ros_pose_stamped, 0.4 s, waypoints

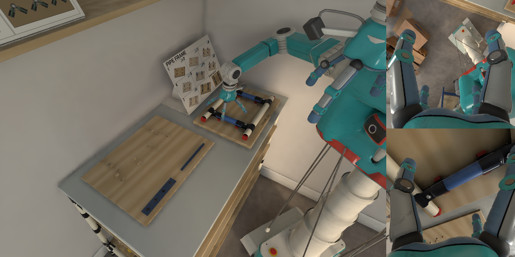R 224 -578 892, 0 0 -100, 71 70 0, 126, tips 0 -72 123, 96 0 109, 0 73 123, -95 0 109. L 417 -18 1390, 0 0 -100, 0 -100 0, 126, tips 0 73 123, 73 0 123, 0 -73 123, -73 0 123. Base. Camera 770 129 1616, -33 -64 -70, -89 45 0
right_pose: {position: {x: 0.2245, y: -0.5783, z: 0.8922}, orientation: {x: -0.386, y: -0.922, z: 0.000, w: 0.001}}
right_gripper: {position: 0.1261}
right_thumb: {thumb_x: 0.0000, thumb_y: -0.0724, thumb_z: 0.1234}
right_index: {index_x: 0.0955, index_y: 0.0000, index_z: 0.1088}
right_middle: {middle_x: 0.0000, middle_y: 0.0727, middle_z: 0.1234}
right_ring: {ring_x: -0.0948, ring_y: 0.0000, ring_z: 0.1095}
left_pose: {position: {x: 0.4173, y: -0.0176, z: 1.3904}, orientation: {x: -1.000, y: 0.000, z: 0.002, w: 0.001}}
left_gripper: {position: 0.1261}
left_thumb: {thumb_x: 0.0000, thumb_y: 0.0727, thumb_z: 0.1231}
left_index: {index_x: 0.0728, index_y: 0.0000, index_z: 0.1231}
left_middle: {middle_x: 0.0000, middle_y: -0.0728, middle_z: 0.1231}
left_ring: {ring_x: -0.0728, ring_y: 0.0000, ring_z: 0.1231}
base: {forward: 0.0000, left: 0.0000, turn_left: 0.000}

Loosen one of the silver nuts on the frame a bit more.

right_pose: {position: {x: 0.2335, y: -0.5951, z: 0.8913}, orientation: {x: -0.571, y: -0.821, z: -0.004, w: 0.010}}
right_gripper: {position: 0.1016}
right_thumb: {thumb_x: 0.0000, thumb_y: -0.0567, thumb_z: 0.1229}
right_index: {index_x: 0.0962, index_y: 0.0000, index_z: 0.1081}
right_middle: {middle_x: 0.0000, middle_y: 0.0554, middle_z: 0.1230}
right_ring: {ring_x: -0.0958, ring_y: 0.0000, ring_z: 0.1084}
left_pose: {position: {x: 0.4172, y: -0.0176, z: 1.3904}, orientation: {x: -1.000, y: 0.000, z: 0.002, w: 0.001}}
base: {forward: 0.0000, left: -0.0001, turn_left: 0.000}
